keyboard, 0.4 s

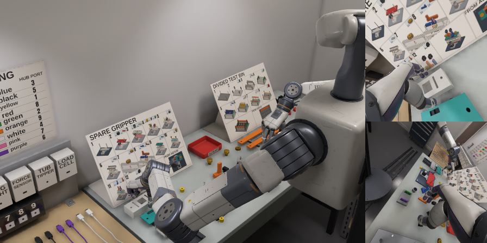R 375 890 1386, 0 100 0, -78 0 -62, 43, tips 15 18 124, 24 76 125, 6 76 125, -10 40 66, -22 39 60. L -152 1021 1183, -1 100 0, 72 0 -70, 69, tips 16 -5 124, 24 -89 125, 6 -89 126, -10 -40 66, -21 -39 60. Base. Camera 1059, 0 50 87, 100 0 0

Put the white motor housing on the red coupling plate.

R> x1 L> a1 f4 x2 thumb -1 -3 0 index 0 3 0 middle 0 3 0
